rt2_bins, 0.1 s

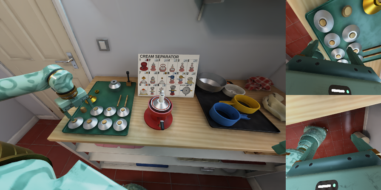R 399 -340 216, 0 0 -100, 37 -93 0, 110. L 304 439 106, 0 -1 -100, 97 -26 0, 92. Base. Head 23 43. Camera 147 32 507, 67 28 -68, 39 -92 0

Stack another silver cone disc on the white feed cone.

0 128 128 128 128 128 128 0 121 140 120 128 128 128 41 128 128 128 128 128
